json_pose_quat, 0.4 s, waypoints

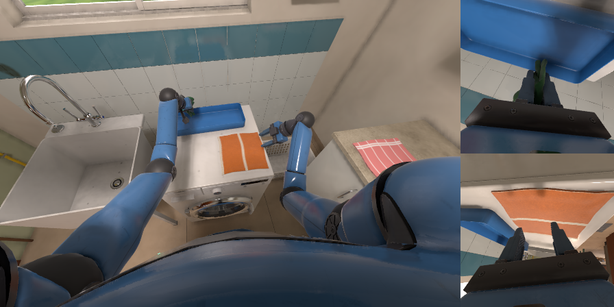R 554 -265 942, 26 56 -78, -96 4 -29, 52. L 798 98 985, 55 -21 -81, 8 98 -20, 16. Base. Camera 99 -12 1574, 53 -9 -84, -17 -99 0
{"right": {"position": [0.554, -0.265, 0.942], "rotation": [0.312, -0.685, 0.650, 0.104], "gripper": 0.052}, "left": {"position": [0.798, 0.098, 0.985], "rotation": [0.290, 0.008, 0.951, -0.109], "gripper": 0.016}, "base": [0.000, 0.000, 0.000]}

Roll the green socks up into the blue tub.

{"right": {"position": [0.554, -0.265, 0.943]}, "left": {"position": [0.790, 0.103, 0.948], "rotation": [0.229, 0.010, 0.963, -0.139], "gripper": 0.009}}
